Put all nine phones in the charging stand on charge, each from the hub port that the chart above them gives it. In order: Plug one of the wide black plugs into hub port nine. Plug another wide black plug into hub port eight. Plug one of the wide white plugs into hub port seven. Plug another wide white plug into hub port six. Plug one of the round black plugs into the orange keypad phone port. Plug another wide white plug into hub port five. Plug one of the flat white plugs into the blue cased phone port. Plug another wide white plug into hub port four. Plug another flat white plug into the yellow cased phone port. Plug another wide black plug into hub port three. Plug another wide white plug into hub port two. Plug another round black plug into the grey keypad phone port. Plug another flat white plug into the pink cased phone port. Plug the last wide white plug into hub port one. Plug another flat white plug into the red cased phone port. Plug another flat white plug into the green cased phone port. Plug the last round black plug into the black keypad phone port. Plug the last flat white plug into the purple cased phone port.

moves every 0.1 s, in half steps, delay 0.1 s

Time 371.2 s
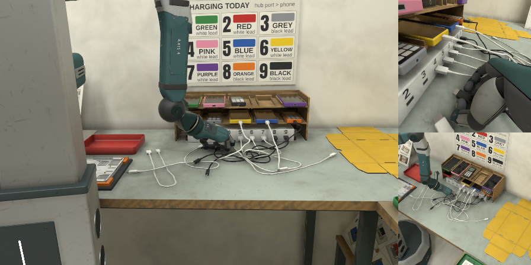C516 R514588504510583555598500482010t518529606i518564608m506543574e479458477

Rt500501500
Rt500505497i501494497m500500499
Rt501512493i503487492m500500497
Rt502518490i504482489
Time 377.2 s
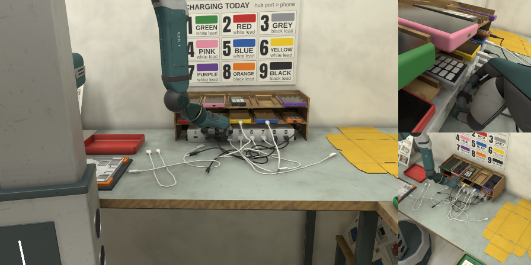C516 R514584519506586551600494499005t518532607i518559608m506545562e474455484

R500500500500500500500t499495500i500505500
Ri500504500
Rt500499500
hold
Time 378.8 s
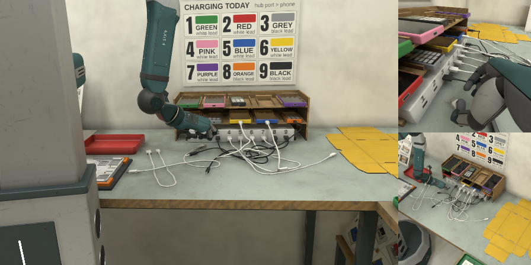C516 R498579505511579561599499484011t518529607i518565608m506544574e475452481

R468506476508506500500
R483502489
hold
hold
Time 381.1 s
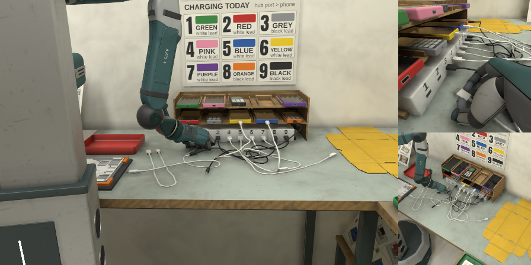C516 R499588509512574566598500483008t518531607i518563608m506544574e476464485

R485500508493492502500t500506496i501491495m500500498
R482500510487488502500t501512493i503486492m500500497
R482500510484486502500t501508496i502492496m500500497
R482500510484486502500t501505499i501495499m500500497
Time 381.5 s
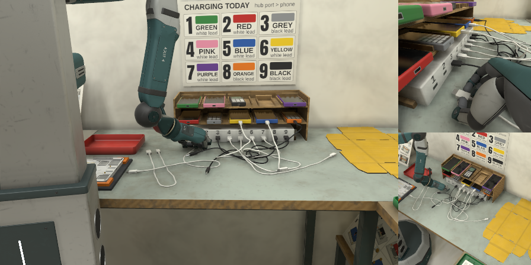C516 R496588511508577564599500487005t518532605i518560607m506544573e475462487

R489498506492490500500t500501500i499498500m500500497
Rt499500500m500500497
Ri500498500m500500497
hold
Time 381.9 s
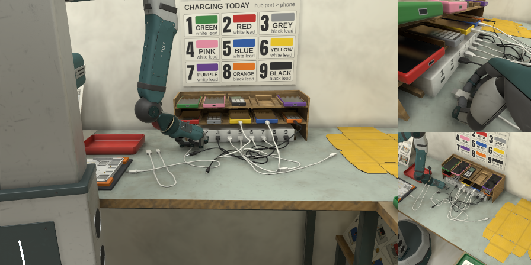C516 R493588512503582558600500495005t518533606i518560608m507544568e473460488

hold
Rt500499500i500499499m500500501
R500502500t500502499i500497498m500500502
Rt501505498i501494497m500500501
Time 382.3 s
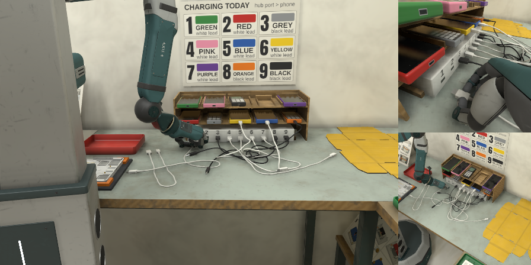C516 R493588512503582558600500495005t517532606i518560608m507544567e473460488

Rt501508496i501492496m500500498
Rm500500497
Rt501508496i502491495m500500497
Rt501510495i502489494m500501497
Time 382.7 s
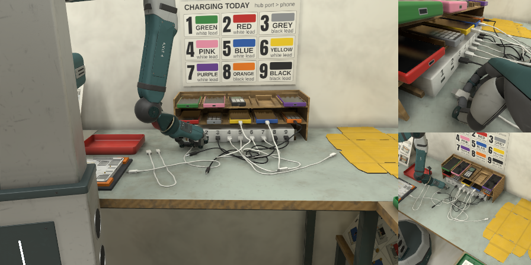C516 R493588512503582558600500495004t518533606i518560607m507544566e473460488

Rt501512494i503487493
Rt501514493i503485492
Ri502486492
Rt501509495i500490494m500500499
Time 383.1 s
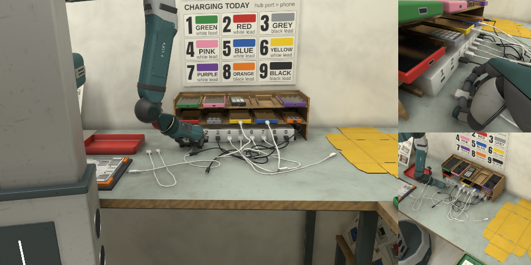C516 R493588512503582558600500495004t518533606i521559608m507545563e473460488

Rt501507496i500492495
R501500501500500500500t501507497
R507496501
R516488504500502500500
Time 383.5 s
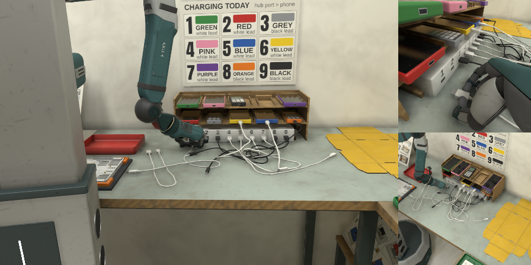C516 R493588512503582558600500495004t518533606i519560608m507545562e473460488

R527484503
R534482502500504500500
R537486502500504500500
R538492500500504500500
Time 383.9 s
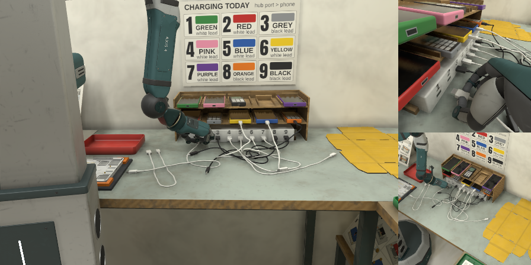C516 R499585513505582558600500492005t518533606i519560608m507545562e473456486

R531496499500504500500
hold
hold
R500500500
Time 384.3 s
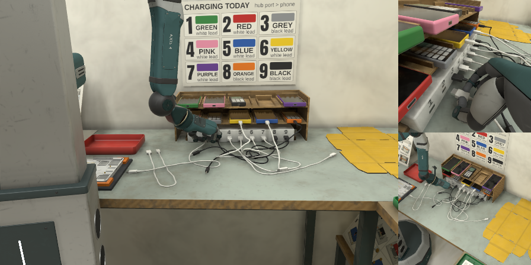C516 R504584513506582557599500490005t518533606i519560608m507545562e474455484

hold
hold
R501500499
hold
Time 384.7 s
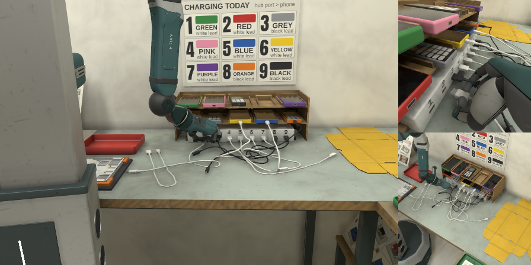C516 R504584513506582557599500490005t518533606i519560608m507545562e474455484

hold
hold
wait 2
R499500504497496497500
R499500510494492495500
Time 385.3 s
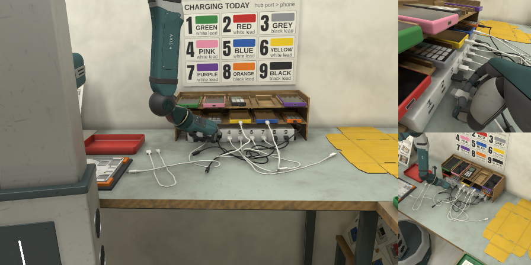C516 R504584513506582557600500490005t518533606i519560608m507545562e474455484

R499500513494492495500
R500500511497494494500
R502500510498496496500
R502500510
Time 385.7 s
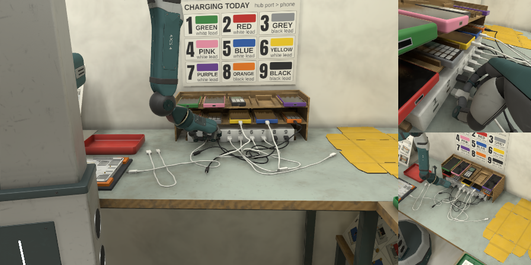C516 R504584515506583555600496496005t518533606i519560608m507545562e474455485

R502500513500498500500t501508496i502491495
R502500516t501510495i502489494
R503500517500496500500t501512493i502487492
R503500520t502514492i503486491
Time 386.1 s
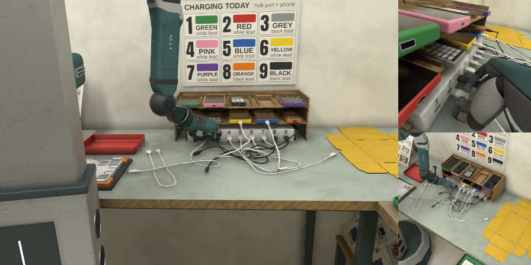C516 R504584515506583555600496496005t518533606i518559608m507545562e473456485

R503500520t501516490i503484490
Rt501518489i504482489
R503502520
hold
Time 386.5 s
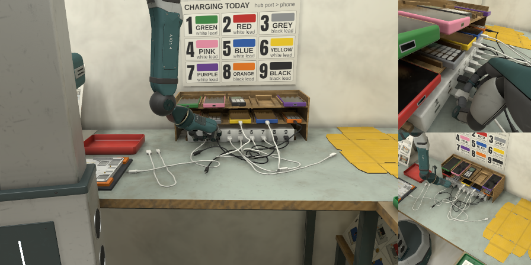C516 R504584515506583555600496496005t518533606i518559608m507545562e473455485

hold
hold
R502502513
R500502506497498500500
R500502500
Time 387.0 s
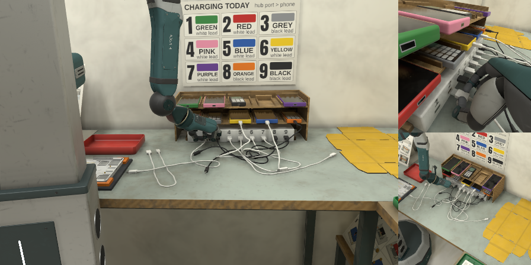C516 R504584515506583555600495496005t518533606i518559608m507545562e473456485

R500500494500500500500
R500500494500500500500
Rt501514491i503485490
Rt500510494i502489493m500501499
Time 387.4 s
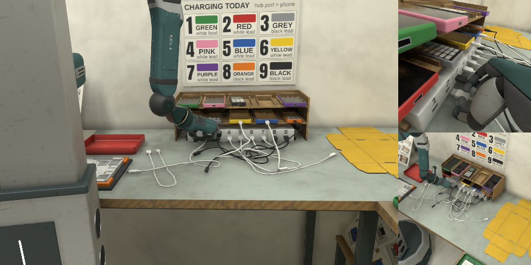C516 R504584514506584555600495496004t518533606i518560608m507545562e474455485

Rt500507496i501492495
hold
Ri502491495m500500501
hold
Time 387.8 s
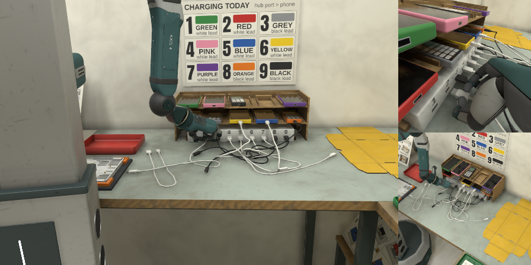C516 R504584514506584554600495496005t518533606i518560608m507546561e474455485

R497500500504504501500
R496502502511508505500
R497502503511508505500
R497502503
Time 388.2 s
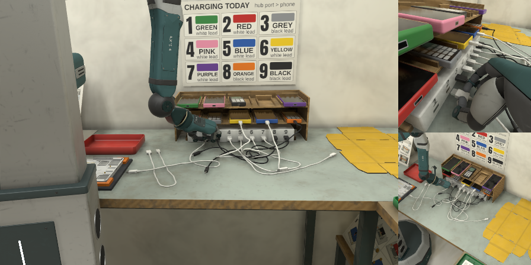C516 R504584515507581558600498492005t518533606i519560608m507546562e474456485

hold
hold
R501500501
R503498503
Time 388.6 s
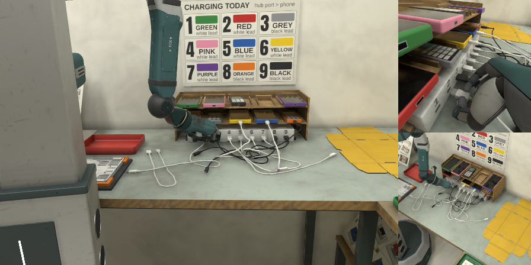C516 R504585515507580559600498491005t518533606i519560608m507546562e474457485

R502498504
R502500507500498500500
R502500510
R500500511t501509495i502489494m500499500
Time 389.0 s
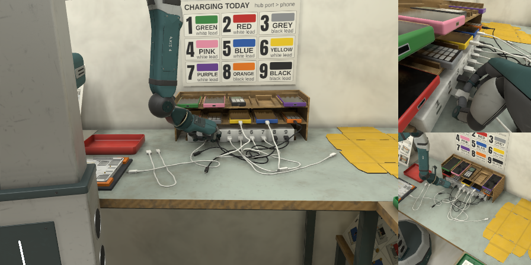C516 R504584516507580559600498491005t518533606i518560608m507546562e474457485

R502500516500498500500t501511494i503488493
R502500516t501513493i503486491
R503500517499496499500t501515491i503485490
Rt501517490i502483489
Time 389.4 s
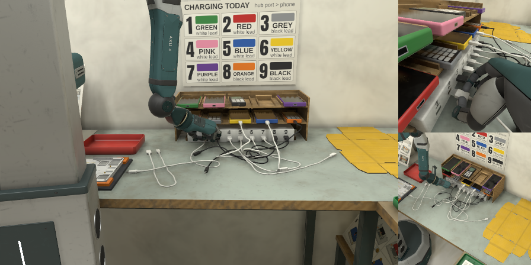C516 R504584515506580560600499491004t518533606i519559608m507545562e474456485

R502502518t501518489i503482488
hold
hold
hold
R500502511
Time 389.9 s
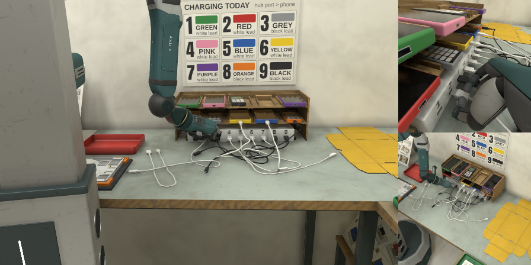C516 R504584516507580560600498491004t518533606i518559607m507545562e473456486

R500504503499498501500
R499504499499500501500
R498502493
R498500493500500500500
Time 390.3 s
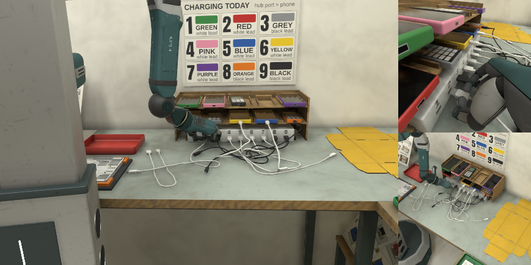C516 R504584515507580559600498491004t518533606i519560608m507545562e474457485

R499500499500500500500t501514492i503485491
R499500501t501510494i502489493m500501499
Rt500507496i502491495
hold
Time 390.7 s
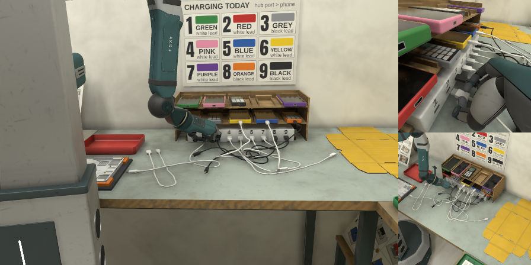C516 R504585515507580559600498491005t519533606i518560608m507545562e474457485

hold
hold
R501496501493490490500
R502492504487484482500
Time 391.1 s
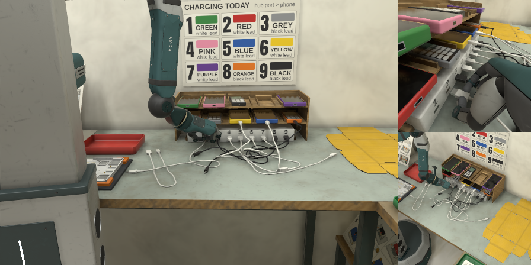C516 R504584515507580559600498491005t518533606i518560608m507546562e474457485

R502494507491488486500
R500498511496494496500m500499501
hold
R500500503
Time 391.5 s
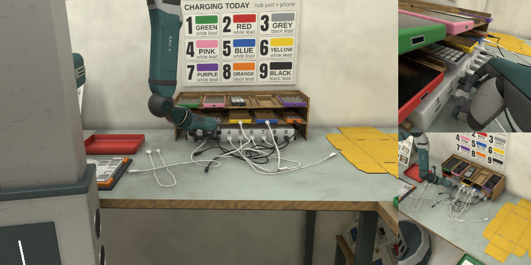C516 R504584516509584554599490500005t518533606i518560608m507545562e473456486

R500504500
R501506501
hold
hold
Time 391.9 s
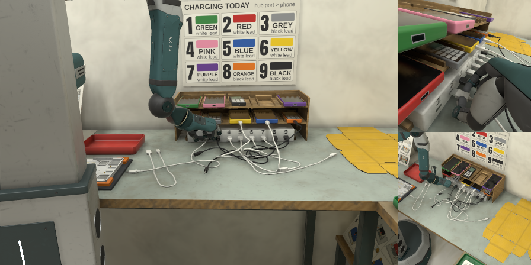C516 R505584516509584554599490500004t518533606i518560608m507545562e474457486

Rt500508496
Rt500507496
R500502500
hold
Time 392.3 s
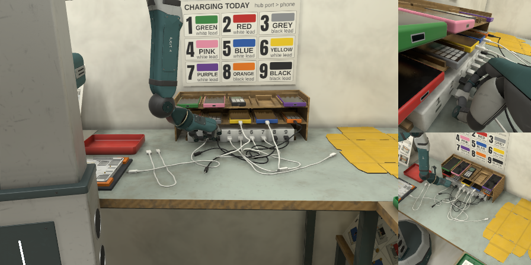C516 R505584516509584554599490500004t518533606i518560608m507545562e474457486

hold
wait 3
R500500500503500500500
hold
R500500503500500500500
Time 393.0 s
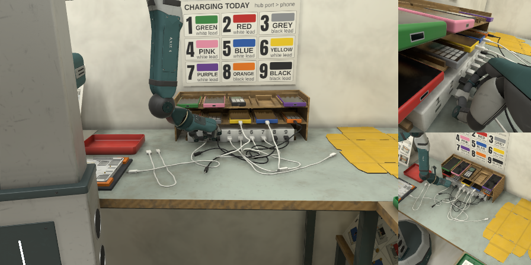C516 R505584516509584554599490500005t519533606i518560608m507545562e474457486

R500500506
R500500508500498500500
R499502510
R500500511500498500500t501509495i502489494
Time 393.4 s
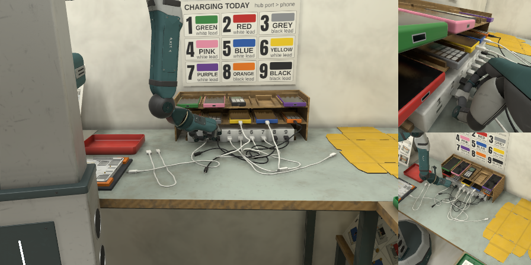C516 R505584517509583555599489500005t518533606i518560608m507545562e473457486

Rt501511494i502488493
R502500507t502513493i503486491
Rt502515492i504484490
Rt502517491i504483489
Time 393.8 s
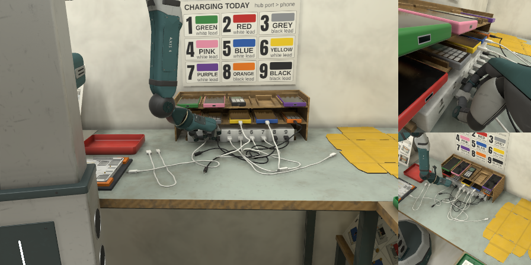C516 R505584517508583555599489501004t518533606i518560608m507545562e473457486

Rt502518490i504482488
hold
hold
hold
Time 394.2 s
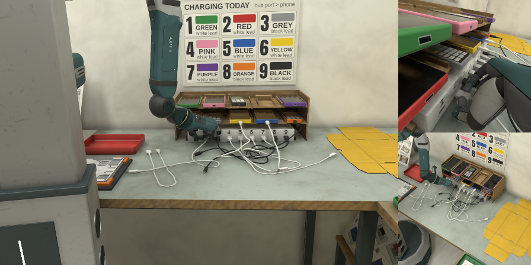C516 R505584517508583555599490501004t518533606i518560607m507545562e473457486

hold
hold
hold
hold
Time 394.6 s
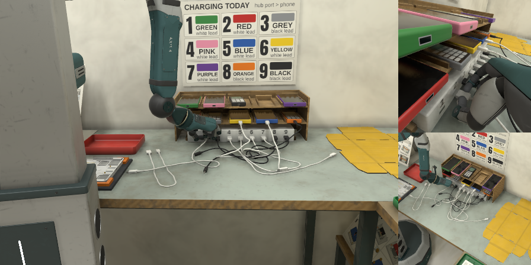C516 R505584518508583555599489501004t519533606i518559607m507545562e473457486

hold
hold
R502502507
R502502510
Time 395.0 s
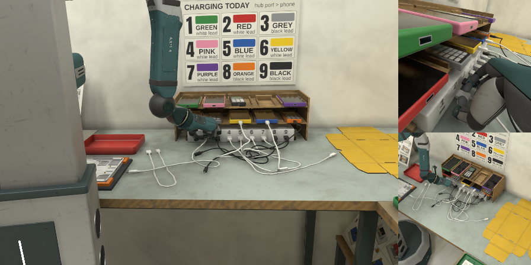C516 R505584518508583555599489501004t519533606i518560607m507545562e473457486

R503502511500498500500
R502502516
R502502516
R503502514500498500500
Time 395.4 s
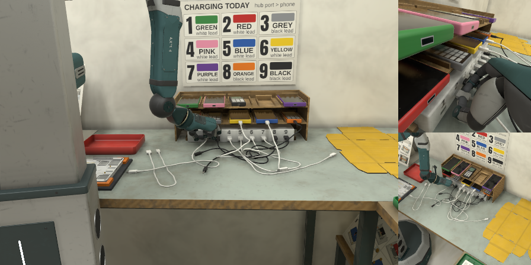C516 R505584518508583555599490501004t518533606i518560607m507545562e473457487

R503502511
hold
R503502506
R501502501
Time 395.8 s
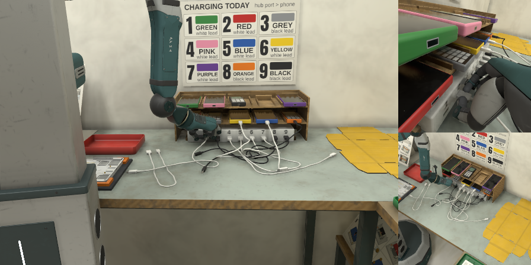C516 R505584519508583555599490502004t518534606i518559607m507545562e473457487

hold
hold
R500500500500500500500
hold
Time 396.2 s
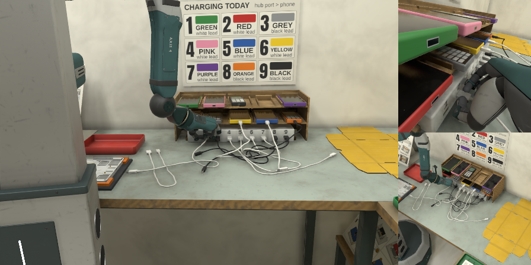C516 R505584519508583555599489502004t518533606i518560607m507545562e473457487

hold
hold
Rt501511495i502488493
Rt500502499i500498499
Rt500498500i500502500
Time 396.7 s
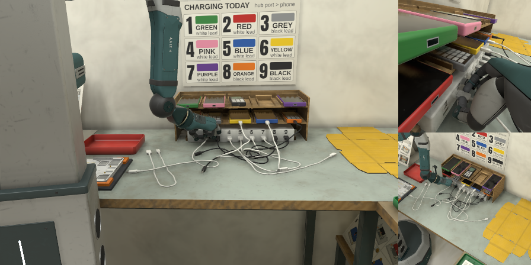C516 R505584519508583555599489501004t518533606i518559607m507545562e473457487

Rt500496500i500504500
Rt500496501i500504500
hold
Rt500499500
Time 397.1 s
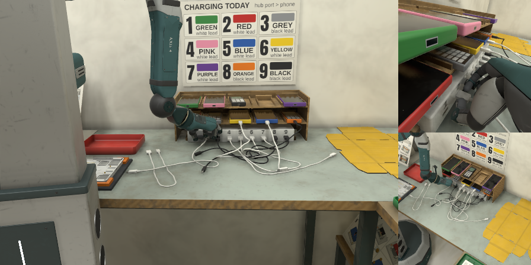C516 R505584519508583555599489501010t518529607i518563607m507545562e473457487

Rt500500499
hold
R501498496500502503500
R500500486499504507500
R495502473498508511500i500501500m500499502
R492504462498510514500m500499505
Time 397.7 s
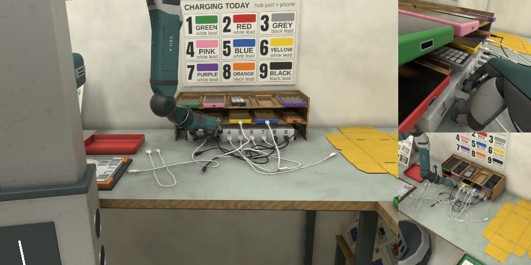C516 R505584518507583555600492500011t518529606i518564607m507545562e473456486

R489506459495508511500i499501500m500499505
R487508458493504507500m500500506
R483510459492502503500m500500506
R482508461492500503500t499500500m500500505
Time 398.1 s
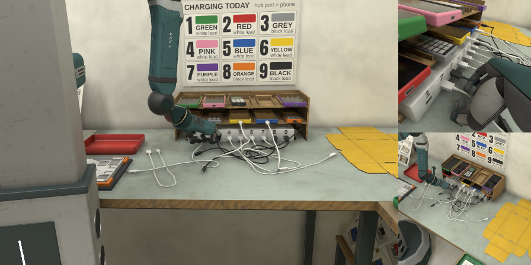C516 R502585509504586552600499494010t518529606i517565607m507544568e474454483

R480508462492500500500m500500504
R478506468492498500500
R467504480493494502500
R462500491494492500500
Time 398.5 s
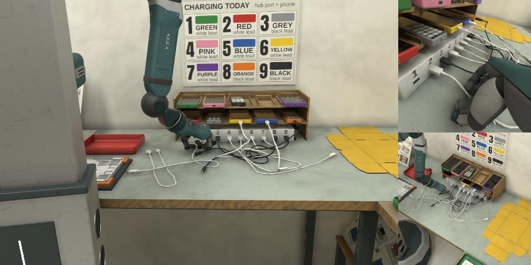C516 R498587502503588547600500494010t517529606i517565608m507543573e476454480

R459500500496492499500
R458500501497490500500
R458500501497490500500
R462500503497490500500
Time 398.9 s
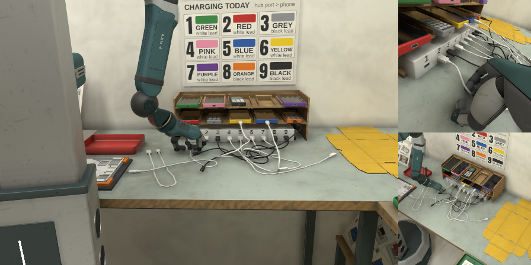C516 R489587500500590543600500501011t517529606i517565608m507544574e475455482

R472498501497492500500i500499500
R484490499496494502500
R498480496494496500500
R505472491490494499500
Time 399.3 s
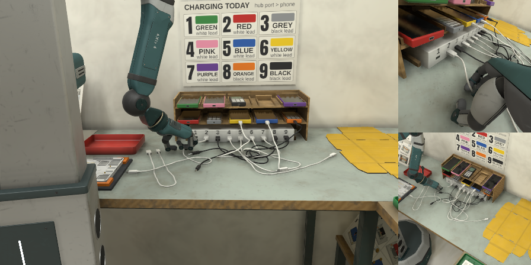C516 R483587500497591541600500506011t517529606i517566608m507544574e473454484

R508466488486490498500m499500501
R507468490486488498500
R503482494
R501494499
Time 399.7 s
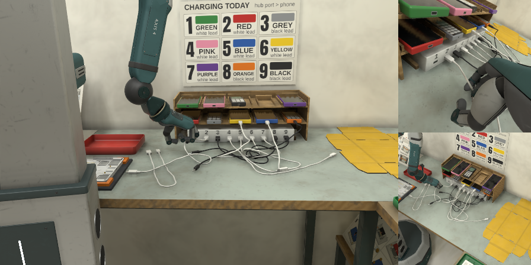C516 R484580498496595532599500514011t517529606i517566608m506543575e471445481

Ri500498499
hold
R499500499500500500500
R496500499
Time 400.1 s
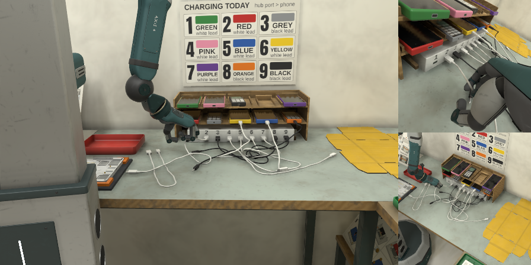C516 R484579498495595531599500514011t517529606i517565608m506543575e471443481

R486504498497496500500
R479506496496492499500
R474506498496490499500
R477504498496492499500
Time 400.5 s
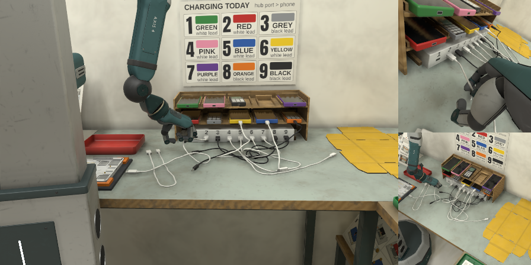C516 R482580497495595529599500517011t517529606i517565608m506543575e471444482

hold
hold
R500500500500500500500i500498499
hold
